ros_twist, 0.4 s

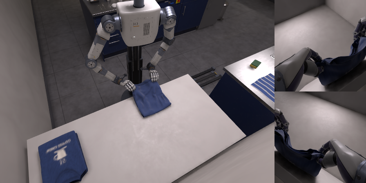R 287 -108 94, 77 52 -38, 31 22 93, 5, tips 15 37 124, 21 58 126, 4 57 126, -13 52 122, -27 54 109. L 245 89 95, 91 -16 -37, -37 6 -93, 6, tips 16 -40 123, 21 -60 125, 4 -61 124, -13 -57 122, -28 -58 109. Base. Camera 1082 -290 1183, -57 15 -81, 26 97 0

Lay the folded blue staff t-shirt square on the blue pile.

right_twist: {linear: {x: 0.000, y: 0.000, z: 0.014}, angular: {x: 0.00, y: 0.00, z: 0.00}}
right_gripper: {position: 0.000}
right_thumb: {thumb_x: 0.000, thumb_y: 0.000, thumb_z: 0.000}
right_index: {index_x: 0.000, index_y: 0.000, index_z: 0.000}
right_middle: {middle_x: 0.001, middle_y: -0.003, middle_z: -0.001}
right_ring: {ring_x: 0.000, ring_y: 0.000, ring_z: 0.000}
right_little: {little_x: 0.000, little_y: -0.002, little_z: 0.000}
left_twist: {linear: {x: 0.000, y: 0.000, z: 0.013}, angular: {x: 0.00, y: 0.00, z: 0.00}}
left_gripper: {position: 0.000}
left_thumb: {thumb_x: 0.000, thumb_y: 0.000, thumb_z: 0.000}
left_index: {index_x: 0.000, index_y: 0.000, index_z: 0.000}
left_middle: {middle_x: 0.000, middle_y: 0.000, middle_z: 0.000}
left_ring: {ring_x: 0.000, ring_y: 0.000, ring_z: 0.000}
left_little: {little_x: 0.000, little_y: 0.000, little_z: 0.000}
cmd_vel: {linear: {x: 0.000, y: 0.000}, angular: {z: 0.000}}
